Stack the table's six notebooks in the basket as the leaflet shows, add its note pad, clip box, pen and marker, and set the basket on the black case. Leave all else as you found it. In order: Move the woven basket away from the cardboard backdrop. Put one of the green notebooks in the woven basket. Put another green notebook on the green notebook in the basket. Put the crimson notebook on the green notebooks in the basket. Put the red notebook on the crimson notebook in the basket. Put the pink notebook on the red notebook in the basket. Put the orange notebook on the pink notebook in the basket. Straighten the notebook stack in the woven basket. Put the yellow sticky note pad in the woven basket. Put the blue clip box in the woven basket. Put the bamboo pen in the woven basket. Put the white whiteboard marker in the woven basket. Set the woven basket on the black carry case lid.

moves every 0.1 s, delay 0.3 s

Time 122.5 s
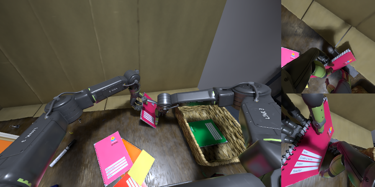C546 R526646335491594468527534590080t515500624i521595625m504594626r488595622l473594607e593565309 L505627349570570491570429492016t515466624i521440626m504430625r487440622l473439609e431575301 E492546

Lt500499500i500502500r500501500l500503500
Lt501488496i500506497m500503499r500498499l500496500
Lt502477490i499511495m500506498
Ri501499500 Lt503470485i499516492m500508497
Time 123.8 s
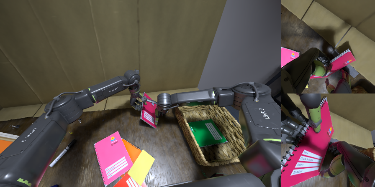C546 R527645335491594467527534590079t515500624i521594625m504594626r488595622l473594607e594564308 L505626349570570491570429492003t515459623i520442626m504439622r488442621l473442610e431575301 E492546

R501443490497512501500 L491463494502532491500
R522446489493524503500m501500501 L490466494501536489500
R543450491491533505500 L492467493500537488500
R553453492492536506500 L493468492499538489500
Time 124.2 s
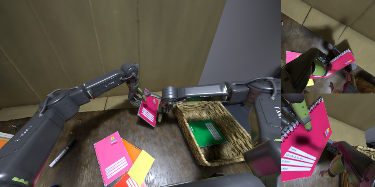C546 R528628333489594467531535589080t515500624i521594625m503594625r488595622l473594607e599554306 L503612348570567476562426475003t515459623i520442626m504439622r488442621l473442610e426569302 E492546

R557453492492537507500 L493469492498536490500
R559453492493537508500 L493473492497531491500e515480506
R555455492494534508500 L495481494497522494500e512483503
R548460493496530507500e521499460 L496491497499511497500e507492501
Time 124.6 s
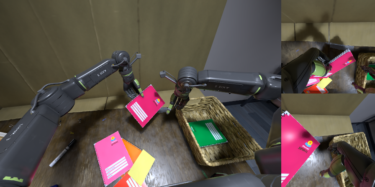C546 R549604329462587470567548556080t515500624i521594625m504594626r488595622l473594607e616548289 L498597343554554436524417449003t515459623i520442626m504439622r488442621l473442610e428563303 E492546

R533472494497522505500
R515485498
R503498499499503500500
L499499499
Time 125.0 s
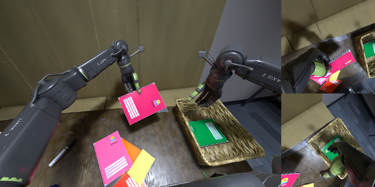C546 R567589327444581484578558523080t515500624i521594625m504594626r488595622l473594607e625547272 L497592342543550425508415448003t515459623i520442626m504439622r488442621l473442610e431558305 E492546

R499499499500500500500
hold
hold
Lt504477489i499522491r500504499
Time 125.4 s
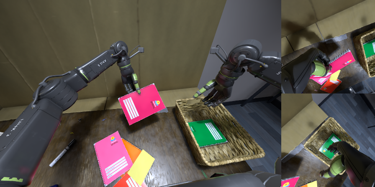C546 R569588327442581486578559518080t515500624i521594625m504594626r488595622l473594607e626547272 L497592341543550425508415448003t515459623i520442626m504439622r488442621l473442610e431559304 E492546

hold
hold
B500498497
L499499498t502476489i496520491r500506498 B500494487
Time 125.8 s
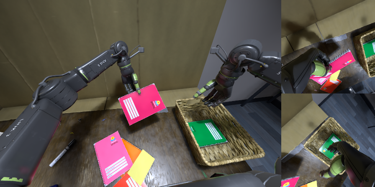C546 R569588327442581486578559518080t515500624i521594625m504594626r488595622l473594607e626547272 L497592342543550425508415448003t516459623i522443626m504439622r488442621l473442610e431559304 E492546

B499487472
B499480457
Lt502474488r501506498l501501499 B498474445
B498470436
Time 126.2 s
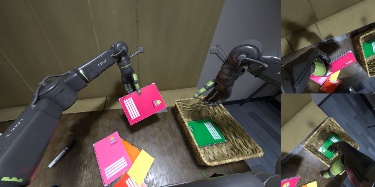C546 R570588327443581486579559518080t515500624i521594625m504594626r488595622l473594607e629547270 L497592341543550425508415448003t517460624i526444626m504439622r487442622l473441610e434559305 E492546

B497467430
L499498498 B497466427
Li491519490l501501500 B497466427
B497467430
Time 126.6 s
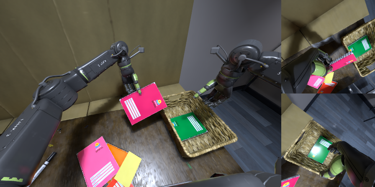C546 R570588327442581486578559518080t515500624i521594625m504594626r488595622l473594607e626547271 L497592341543550425508415448004t517461624i529445626m504439622r487442622l473442609e431559304 E492546

B498471438
Lt506474488i497520491l499500500 B498476448
B499481459
B499487473
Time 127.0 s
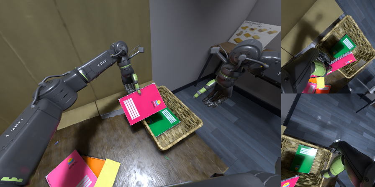C546 R569588327442580486578560518080t515500624i521594625m504594626r488595622l473594607e625547271 L496592341543550425509415448004t514460624i521444626m504439622r487443622l474442609e430559304 E492546

B500494488
hold
hold
hold
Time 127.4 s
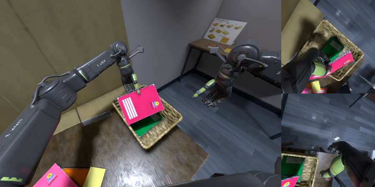C546 R569588327442580486578559518080t515500624i521594625m504594626r488595622l473594607e625547272 L496592341543550425508415448004t514460624i520443626m504439622r487443621l473442609e429559304 E492546

hold
hold
hold
hold
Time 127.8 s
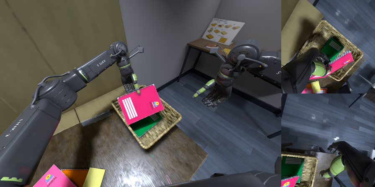C546 R569588327442581486579559518080t515500624i521594625m504594626r488595622l473594607e626547272 L497592341543550425508415448004t514460624i520443626m504439622r487444621l473442609e431559304 E492546

hold
L501515503496492502500
L505532506491484505500
R500499499 L506545506490483505500
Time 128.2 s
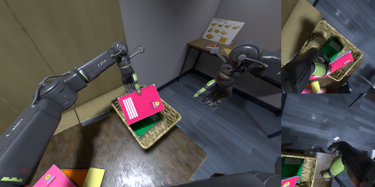C546 R569588327442581486578559518080t515500624i521594625m504594626r488595622l473594607e626547272 L496592341543550425508415448004t514460624i520443626m504439622r487444621l473442609e431559304 E492546

L504549505493486503500
L500551502496492502500
L498549499498496501500
L499540498
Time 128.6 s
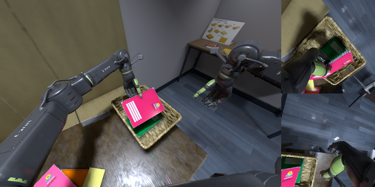C546 R569588327442581486578559518080t515500624i521594625m504594626r488595622l473594607e626547272 L499610345556544430524410462004t515460624i520443626m504439622r487444621l473442609e435567304 E492546

L500529498
L500514498
L499503498501500500500
hold
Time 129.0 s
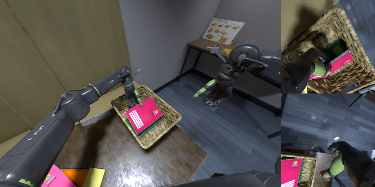C546 R569588327442581486578559518080t515500624i521594625m504594626r488595622l473594607e626547272 L499626345558543431526410465004t515460624i520443626m504439622r487444621l473442609e439575302 E492546

hold
L499499499t505481492i499517493r500503499
Lt502493498i500506498r500501500
L500499498t500501500i500499500m500499500r500499500l500499500
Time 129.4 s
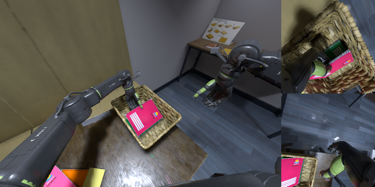C546 R569588327442581486578559518080t515500624i521594625m504594626r488595622l473594607e626547272 L499629345558544431526410464004t515460624i520443626m504439622r487444621l473442609e439575302 E492546

Lt500503500i501497500m500497500r500497500l500496500
Lt500505500i500495500m500494501r500496500l500494500
Lt500511500i500490500m500493502r500490500l500492500
Lt500509500i500491499m500496502r500493500l499493500
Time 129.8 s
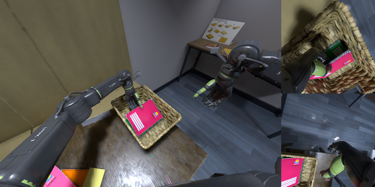C546 R569588327442581486578559518080t515500624i521594625m504594626r488595622l473594607e626547272 L499629344558544431526410464008t514462624i520441626m504438622r487442622l473441609e439576302 E492546

Li501493498m500501501r501495500
L499499499501500501500m500502501
L501500499505501505500i500502500l500499500
L502501500510501509500
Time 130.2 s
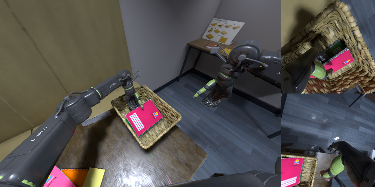C546 R569588327442581486578559518080t515500624i521594625m504594626r488595622l473594607e626547272 L499629344558544431526410464025t514472624i521431625m504433625r488433622l472432609e439576302 E492546

L502502501513501512500m500501500
L501504501514501513500i500502500
L500509502514501513500
L497514504514500512500
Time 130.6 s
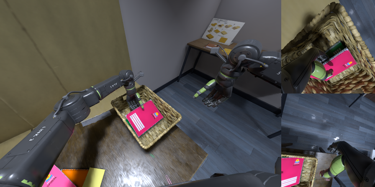C546 R569588327442581486578559518080t515500624i521594625m504594626r488595622l473594607e626547272 L500631345551558437535419454024t514472624i521433625m504433625r488433622l473431609e437574302 E492546

L495516505514500511500
L494516506513500509500
L493513507510500508500r499501500
L491507509508500506500
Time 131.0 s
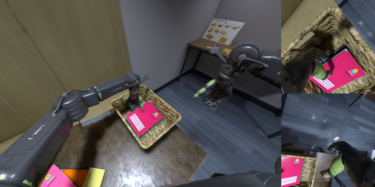C546 R569588327442581486578559518080t515500624i521594625m504594626r488595622l473594607e626547272 L499637348538578451548438438024t514472624i521434625m504434625r488432622l473431609e436573303 E492546

L493490506505500503500
L497473500i500500501
L502457495
L505447492
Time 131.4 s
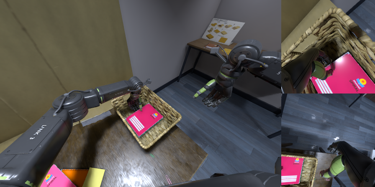C546 R569588327442581486578559518080t515500624i521594625m504594626r488595622l473594607e626547272 L496640352531586460553450432024t514472624i521434625m504434625r487433622l473431609e436572303 E492546

L506443490
L506448490i500500499
L504468493
L501489497
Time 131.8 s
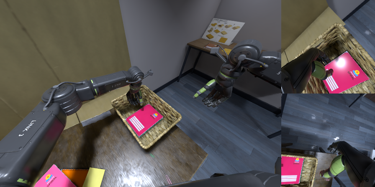C546 R569588327442581486578559518080t515500624i521594625m504594626r488595622l473594607e626547272 L497619349531587461553450431024t514472624i521433626m504434625r487433622l473431609e433561305 E492546

hold
hold
hold
hold
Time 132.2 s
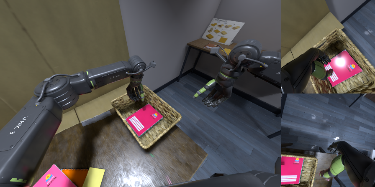C546 R569588327442581486578559518080t515500624i521594625m504594626r488595622l473594607e626547272 L499611348531587461553450432024t514472624i521433625m504434625r487433622l473431609e433557305 E492546

R497499500 L488493493500491500500t501503500i500497500m500497500r500497500l500497500
R495500502 L475488488500481500500
R495499502 L462483484500472500500
L456482480499467499500e459499489
L453484477499463499500
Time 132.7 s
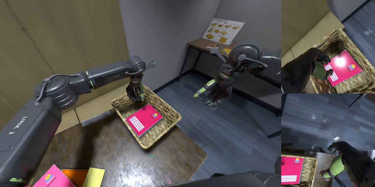C546 R568588328442580486578559518080t515500624i521594625m504594626r488595622l473594607e625547273 L494609346536587465562450439028t515474624i521431625m504432625r487431622l473429609e427556304 E492546

L452489475499462499500e456492482
L452493475499461500500e456489478
L453496474499461499500
L453498473499461499500
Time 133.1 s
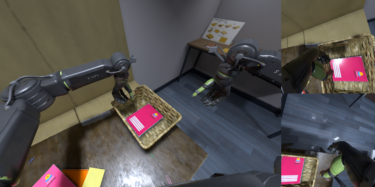C546 R568587328442581486578559518080t515500624i521594625m504594626r488595622l473594607e625547273 L476602337550586488583449479030t515475624i521431625m504431625r487430622l473428609e408554297 E492546

L452502473499461499500
L453510473499462499500
L456521474500463500500
L463537479500469500500
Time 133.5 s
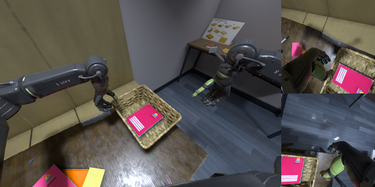C546 R568588328442580486578559518080t515500624i521594625m504594626r488595622l473594607e626547273 L458602329550585514582448522030t515475624i521431625m504431625r487430622l473428609e391554285 E492546

L471550484500476500500
L479551488499481500500
L485543490500486500500
L491526493500493500500
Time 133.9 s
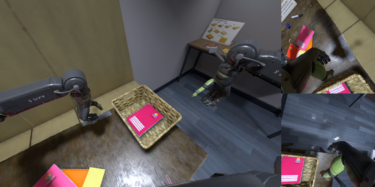C546 R569588328442581486578559518080t515500624i521594625m504594626r488595622l473594607e626547273 L441614320538585537561447559030t515475624i521431625m504431625r487430622l473428609e380561272 E492546

hold
hold
L500499499500500500500
B499500501
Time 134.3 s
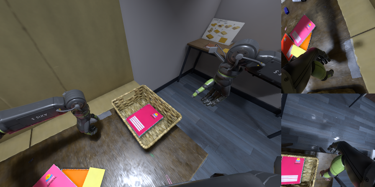C546 R569588328442581486578559518080t515500624i521594625m504594626r488595622l473594607e626547273 L435629317532585542550447568030t515475624i521431625m504431625r487430622l473428609e378566268 E492546

B495497508
B487493520
B477487535
B467482549
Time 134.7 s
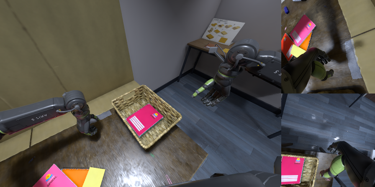C546 R569588328442581486579559518080t515500624i521594625m504594626r488595622l473594607e626547272 L435630317532585542550447569030t515475624i521431625m504431625r487430622l473428609e378566268 E492546

B460477560
B456474568
R501500500 B453472572
B453472573
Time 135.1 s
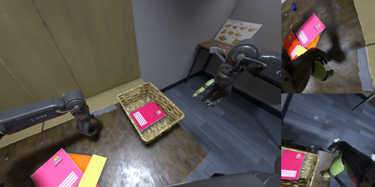C546 R569587328442581487579559518080t515500624i521594625m504594626r488595622l473594607e626547272 L435629317532585542550447568030t515475624i521431625m504431625r487430622l473428609e378566273 E492546

B454472571
B457474567
B462478558
B470482547
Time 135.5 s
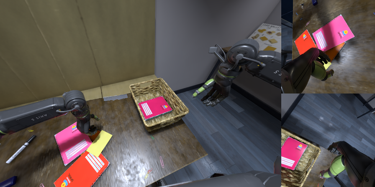C546 R569588329442581486578559518080t515500624i521594625m504594626r488595622l473594607e625547273 L435629317532585542550447568030t515475624i521431625m504431625r487430622l473428609e377566273 E492546

B478487533
B488493519
hold
R497500502500500499500
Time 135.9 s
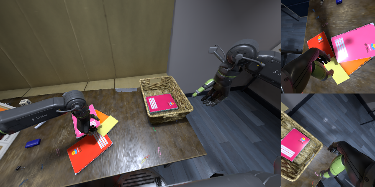C546 R568588329442581487578559519080t515500624i521594625m504594626r488595622l473594607e625547275 L435629318532585543551447568030t515475624i521431625m504431625r487430622l473428609e377567269 E492546

hold
hold
hold
L500512498
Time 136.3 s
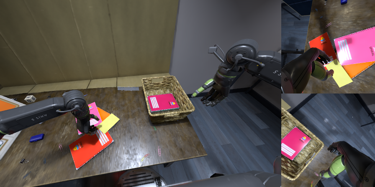C546 R569588328443581486579559518080t515500624i521594625m504594626r488595622l473594607e626547273 L435630317532585542550447568030t515475624i521431625m504431625r487430622l473428609e378566267 E492546

L499526499501499500500
L498530499
L498524499500499500500
L499514499
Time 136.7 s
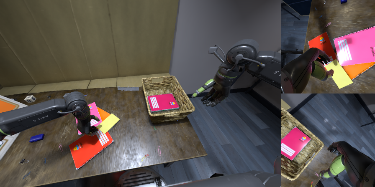C546 R569588328443581487579559518080t515500624i521594625m504594626r488595622l473594607e626547274 L435637317531585543550447568030t515475624i521431625m504431625r487430622l473428609e378569268 E492546

L501504500
L506500507
L511499514
L514498519
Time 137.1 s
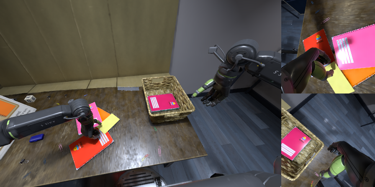C546 R569588328443581487579559518080t515500624i521594625m504594626r488595622l473594607e626547273 L435642318531585543550447569030t515475624i521431625m504431625r487430622l473428609e379572268 E492546

L515498521
L516501521
L516504520
L515506520
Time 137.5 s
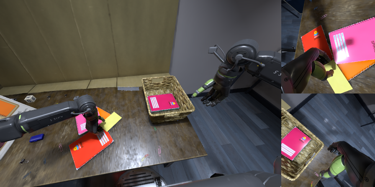C546 R569588328443581487579559518080t515500624i521594625m504594626r488595622l473594607e626547273 L440642325531585543550447569030t515475624i521431625m504431625r487430622l473428609e385573275 E492546

L515505520
L515503521
L516501522501500500500
L516501522i500499501
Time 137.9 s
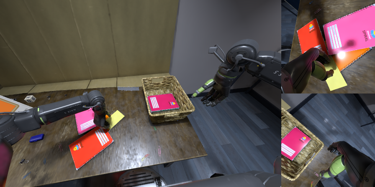C546 R569588328443581487579559518080t515500624i521594625m504594626r488595622l473594607e626547273 L448644335531585543550447569029t515475624i521432625m504432625r487430622l473428609e393576282 E492546

L516501522i500498501
L515502521m500498501
L513500518m500497501
L506487508i500496501
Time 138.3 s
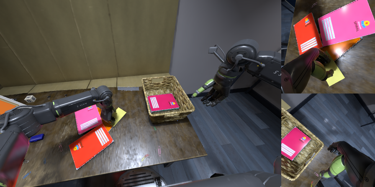C546 R569588328443581487579559518080t515500624i521594625m504594626r488595622l473594607e625547274 L454644344531585543550447569028t515475624i521433625m504432625r487430622l473428609e402576290 E492546

L500471500m500497501
L497464496i501500500m500499500
L497469494i500501500m500501500
L498482496
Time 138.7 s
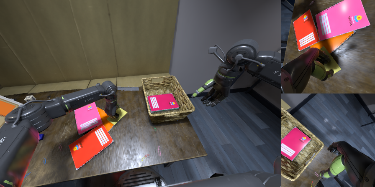C546 R568588328443581486579559518080t515500624i521594625m504594626r488595622l473594607e625547273 L457639348531585543550447569031t515475624i521429626m504429626r487430622l473428609e405574292 E492546

hold
hold
hold
hold
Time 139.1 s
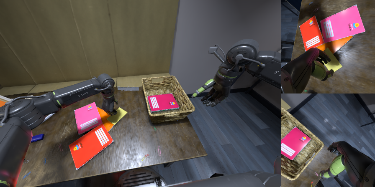C546 R569588328443581487579559518080t515500624i521594625m504594626r488595622l473594607e626547273 L457630347531585543550447569030t515475624i521430626m504430626r487430622l473428609e403570292 E492546

hold
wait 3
L489500483500499500500
L479500466500498500500
L475500459500497499500
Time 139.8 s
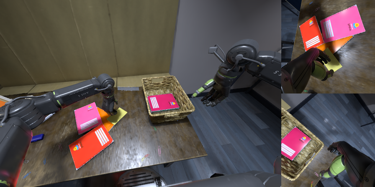C546 R568588328443581487579559518080t515500624i521594625m504594626r488595622l473594607e625547273 L457631347531585543550447569030t515475624i521430626m504430626r487430622l473428609e403570292 E492546

R498498498 L478500463500497499500
L486501477
hold
hold
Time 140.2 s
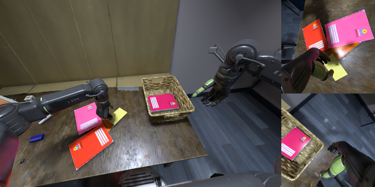C546 R568588328443581487579559519080t515500624i521594625m504594626r488595622l473594607e626547273 L448631333530584545547446570030t515475624i521430626m504430626r487430622l473428609e391570282 E492546

hold
hold
hold
L499513499
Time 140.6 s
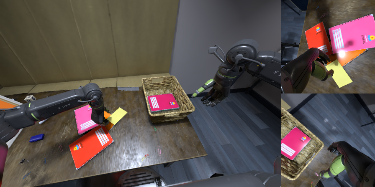C546 R568588328443581487579559518080t515500624i521594625m504594626r488595622l473594607e625547273 L447631331529585544546447571030t515475624i521430626m504430626r487430622l473428609e389571281 E492546

L500526499
L500529499e505510501
L500523499
L499513499
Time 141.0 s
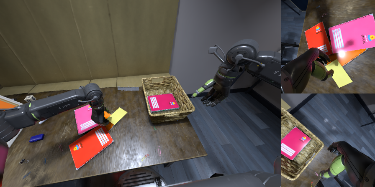C546 R568588328443581487579559518080t515500624i521594625m504594626r488595622l473594607e626547273 L447635331529585544546447571030t515475624i521430626m504430626r487430622l473428609e390573281 E492546

L500504499
L503502505
L507504511
L510503515
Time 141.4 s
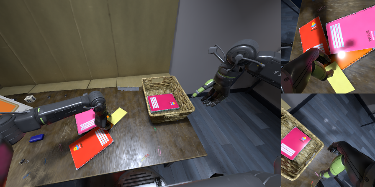C546 R568588328443581487579559518080t515500624i521594625m504594626r488595622l473594607e626547273 L447644331529585544547447571030t515475624i521430626m504430626r487430622l473428609e391575281 E492546

L511500516
L511499516
L511499515
L511500516
